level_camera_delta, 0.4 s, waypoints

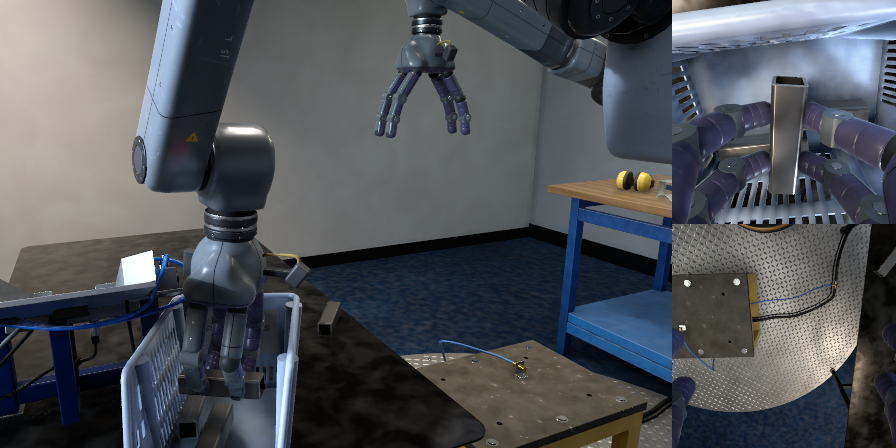R 176 68 1113, 0 100 0, -91 0 -42, 151, tips 22 -87 176, 22 87 176, -22 87 176, -22 -87 176. L -137 334 602, -9 100 1, -11 0 -99, 19, tips 22 21 175, 22 -17 174, -22 -18 175, -22 20 175. Camera 1210, 0 23 97, 100 0 0

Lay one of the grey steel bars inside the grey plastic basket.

R501500500 L497523502500500501485t500475488i500535483m500537481r500462481
